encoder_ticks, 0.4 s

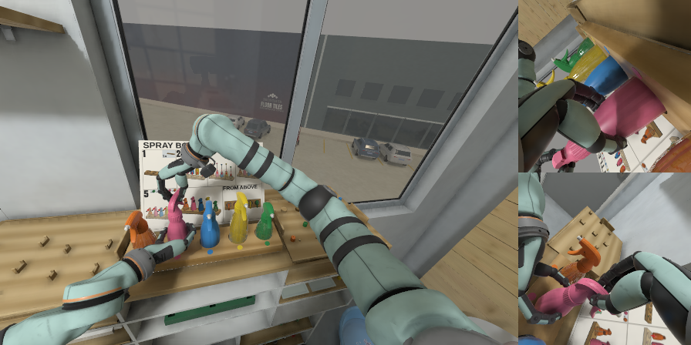R joints 84 45 -38 87 114 -97 21, 580 -72 196, 3 0 -100, 45 89 1, 8, tips 13 30 105, 17 51 105, 4 49 106. L joints 61 36 -56 108 19 -31 -27, 567 -65 97, 94 -28 -17, 29 96 0, 43, tips 12 -10 104, 18 -68 105, 4 -63 106. Torso joints 185. Base. Head -31 19. Camera 183 -49 488, 72 -49 -49, -51 -85 11
3006,2558,1620,3040,3345,947,2286,8,13,30,105,17,51,105,4,49,106,2741,2453,1415,3274,2269,1695,1741,43,12,-10,104,18,-68,105,4,-63,106,185,0,0,2048,1691,2268

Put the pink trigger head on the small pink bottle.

3027,2603,1549,3160,3184,956,2667,0,13,46,99,17,42,101,4,41,102,2741,2453,1415,3273,2270,1696,1741,28,15,-27,102,17,-56,104,4,-57,104,184,0,0,2048,1691,2268
